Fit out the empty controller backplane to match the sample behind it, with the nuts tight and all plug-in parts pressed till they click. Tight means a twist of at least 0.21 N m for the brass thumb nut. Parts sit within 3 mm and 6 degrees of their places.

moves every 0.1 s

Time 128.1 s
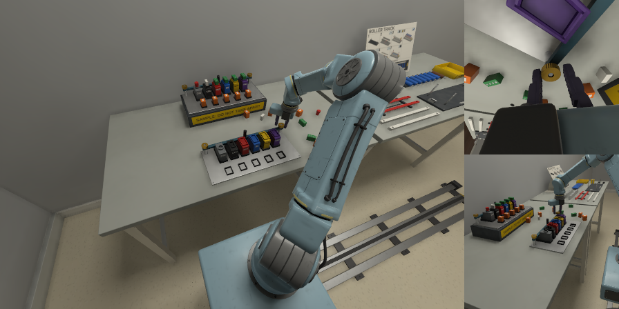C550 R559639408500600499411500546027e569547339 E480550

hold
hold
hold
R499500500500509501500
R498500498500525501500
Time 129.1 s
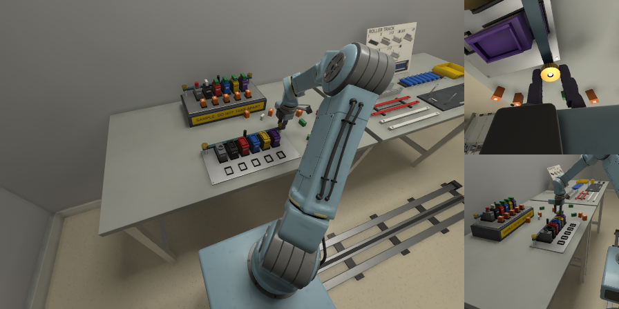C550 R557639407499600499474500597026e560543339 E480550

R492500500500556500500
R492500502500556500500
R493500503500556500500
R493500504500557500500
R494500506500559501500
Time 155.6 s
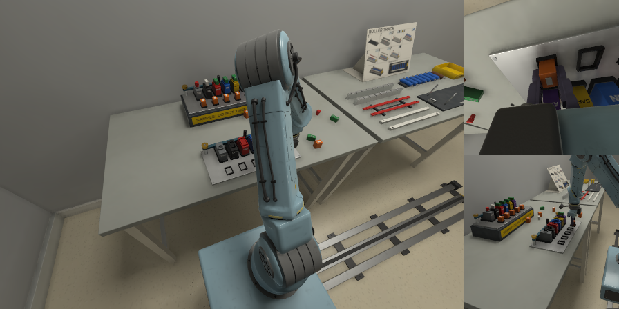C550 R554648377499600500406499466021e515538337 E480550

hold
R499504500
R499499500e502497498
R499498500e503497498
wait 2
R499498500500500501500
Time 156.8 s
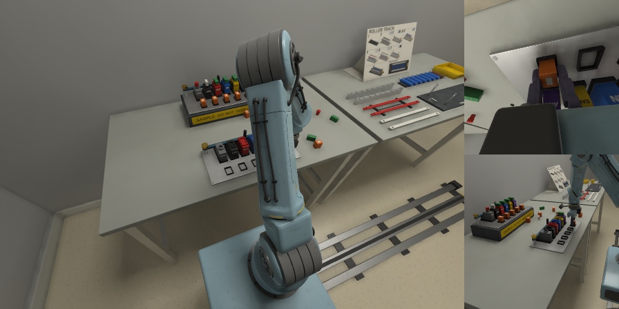C550 R554648376500600500406500465023e515537336 E480550

hold
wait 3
R501500501
R503499501
R503494501
R502487500
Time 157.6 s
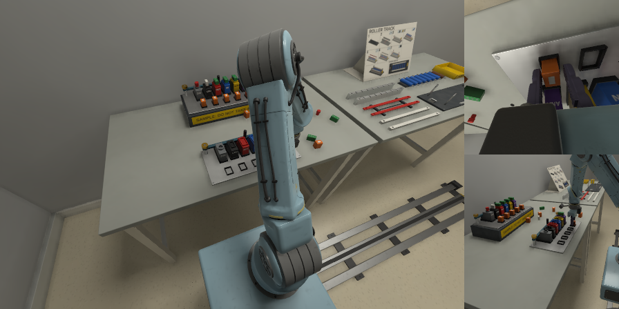C550 R555648376500600500406500465032e516537336 E480550

R500475500
R499465503500497500500
R497461511500489500500
R494465521500479500493
R490477532499469500500
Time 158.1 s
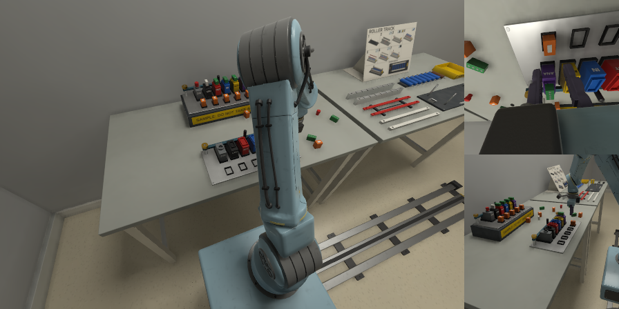C550 R554630381499600500413500451030e516531327 E480550

R488489541499460500500
R487498544500457499500
R487500543500457499500
R486500543500457500500
R487501544500457500500
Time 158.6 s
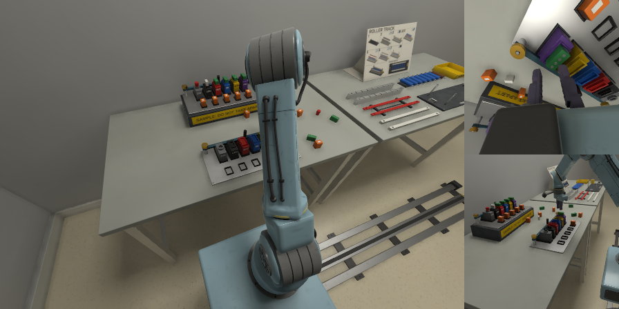C550 R547627404500600499473499404025e520537337 E480550

R487501545501456500500
R486501544501456500500
R487501544500457500500
R487502544500457500500
R488509540501461500500
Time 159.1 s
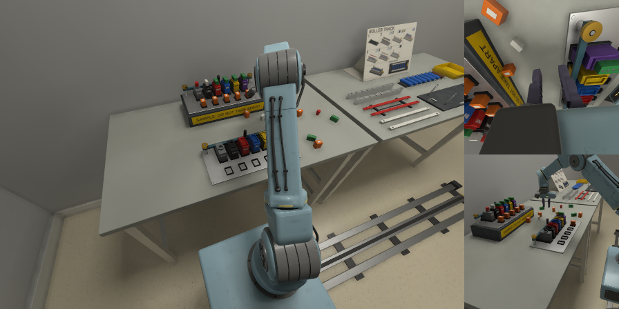C550 R540627428500600499552499415025e526551352 E480550

R489517533501466500500
R492527523500476500500
R496531513500487500500
R499526505501495500500
R499517502
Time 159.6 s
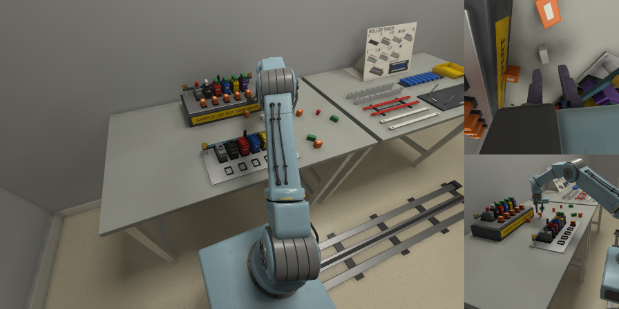C550 R537640439500600500581500441025e528564361 E480550

R500508500
hold
hold
hold
hold
R500503501
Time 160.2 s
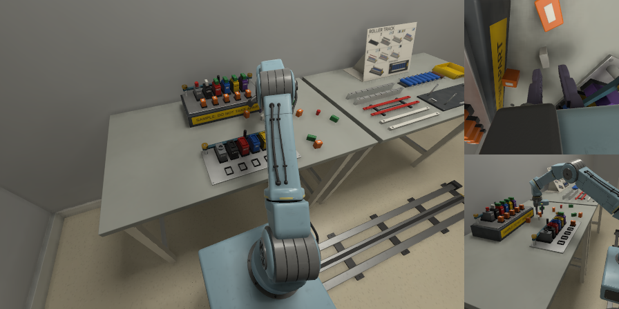C550 R537642439500600500580500440025e528565362 E480550

R499508502500499500500
R500514503
R502517503
R503514501
R502508500
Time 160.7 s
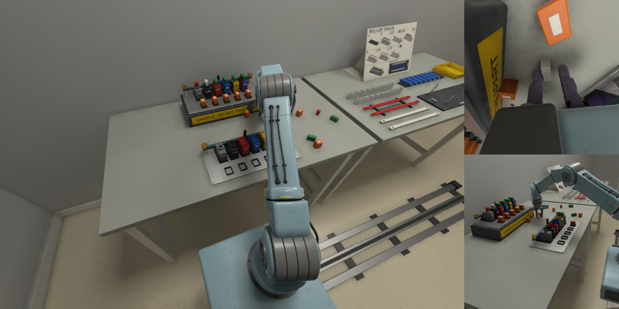C550 R537649440500600500581500441025e529568364 E480550

R502504499
hold
hold
R500500500500500500475
hold
hold
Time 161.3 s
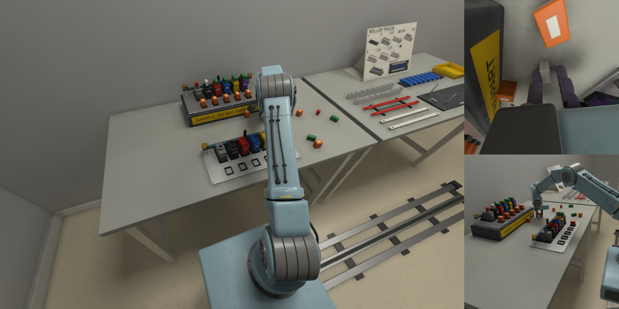C550 R538650440500600500581500441017e529569364 E480550

hold
hold
hold
hold
hold
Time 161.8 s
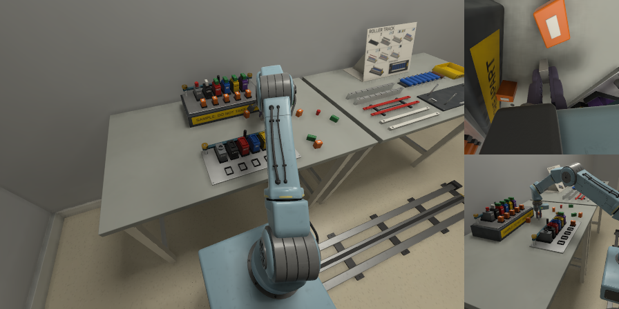C550 R538650440500600500581500441011e529569364 E480550

R499494498500499500500
R497488495500498500500
R491481487500494500500
R485477478500490499500
R478475466500485499500
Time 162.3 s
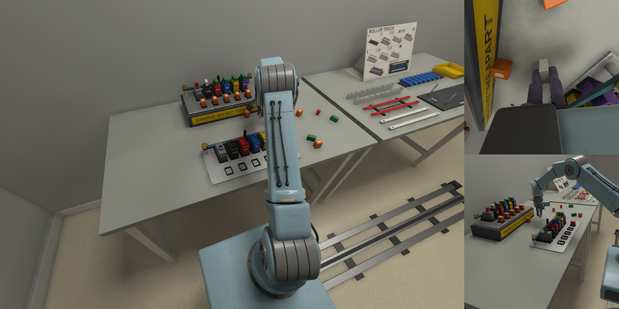C550 R533641432501600501587500451011e527560359 E480550

R473476459499482500500
R472476456499480500500
R471475455499479500500
R472476455499480500500
R471476455499480500500
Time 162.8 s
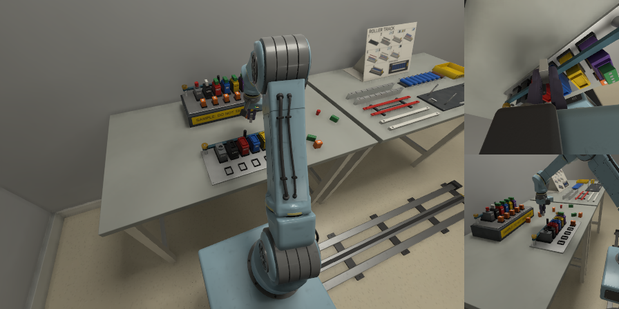C550 R518628408500600500599500486011e523539339 E480550

R471476455500479500500
R471477455500479500500
R471477455499480500500
R471479456499481500500
R475492462499483500500
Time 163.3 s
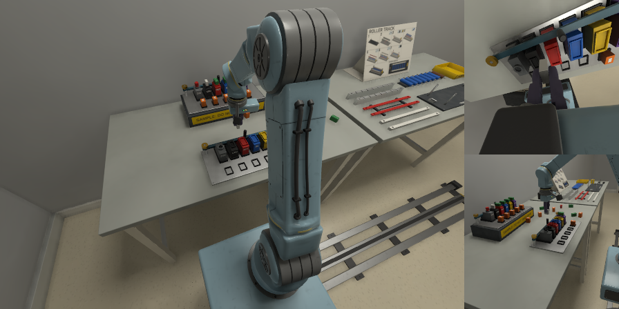C550 R502617385500600500597500523011e521525318 E480550

R481507469500486500500
R487521481500491500500
R494529491500496500500
R498527498
R499517500
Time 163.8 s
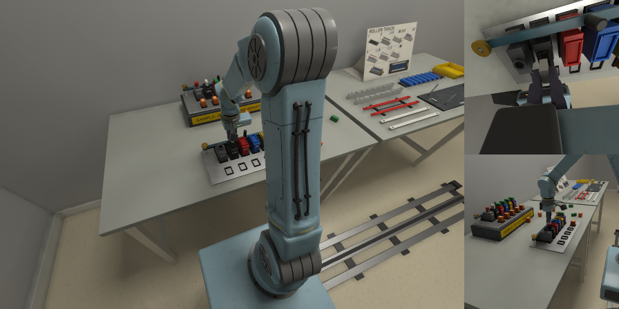C550 R498628377500600500594500534011e519525317 E480550

R500508500
hold
hold
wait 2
R501503499499499500500
R502507499
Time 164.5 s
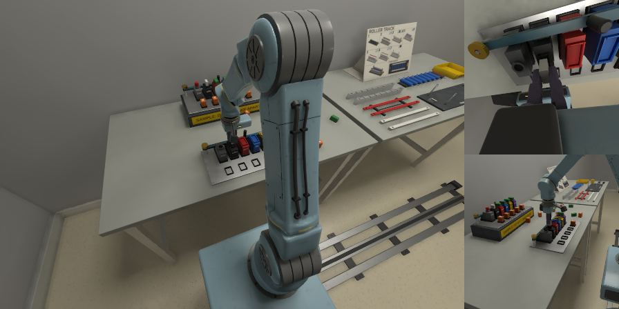C550 R498629377500600500594500534011e519526319 E480550

R502510500
R501511500
R500511500
R500513500
R500512500
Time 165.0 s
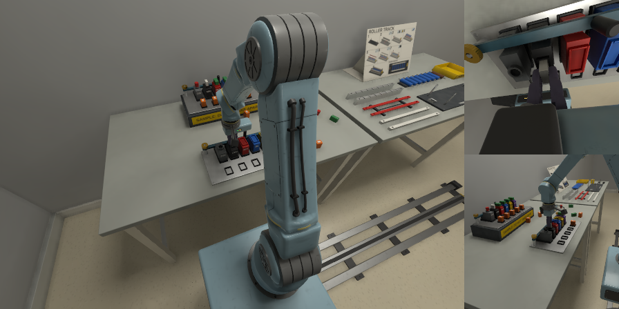C550 R498634377500600500594500535011e518527321 E480550

hold
hold
R500503500
R500499500
R500498500
